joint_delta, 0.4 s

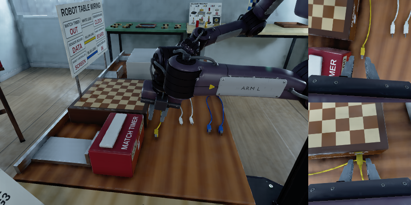R joints 16 33 -40 93 -26 -57 70, 540 -168 830, 50 0 -86, 1 -100 0, 30. L joints 15 -7 8 83 -72 -82 -21, 525 104 869, 19 -25 -95, -98 -8 -17, 26. Torso joints 823. Base. Camera 459 613 1216, 12 -86 -50, -99 -14 -1

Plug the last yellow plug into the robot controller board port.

R463500565562436447545510 L499536445485552526502501 B500500500
